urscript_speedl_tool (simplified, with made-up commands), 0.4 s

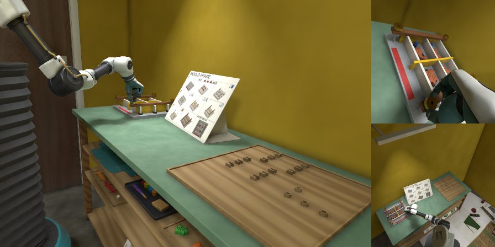R -275 252 1296, 0 100 0, 31 0 95, 10, tips 10 29 123, 15 64 125, 6 45 63, -10 43 56, -22 41 51. Base. Camera 1126, 1 27 96, 100 -5 0

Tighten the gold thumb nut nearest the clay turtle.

speedl(in_tool([-0.002, 0.001, 0.000, 0.00, 0.00, -0.01]), a=5)
rq_move(255)
set_thumb([-0.008, -0.019, 0.011])
set_index([-0.006, 0.020, 0.012])
set_middle([0.000, 0.000, 0.000])
set_ring([0.000, 0.000, 0.000])
set_little([0.000, 0.000, 0.000])
set_base([0.000, 0.000, -0.003])
